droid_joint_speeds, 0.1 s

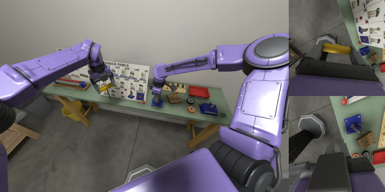R joints 140 39 28 109 -39 -69 9, 481 -244 185, -1 0 -100, 77 -64 -1, 23. L joints 116 9 65 64 90 103 36, 583 40 286, 0 1 -100, 36 -93 0, 83. Torso joints 836. Base. Camera 123 -26 688, 61 -22 -76, -35 -94 0

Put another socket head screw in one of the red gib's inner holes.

[0.11, 0.19, -0.49, -0.05, -0.11, 0.24, 0.69, 0.76, 0.00, 0.01, 0.00, 0.01, 0.00, -0.01, 0.00, 0.22, 0.001, 0.000, 0.000, 0.00]
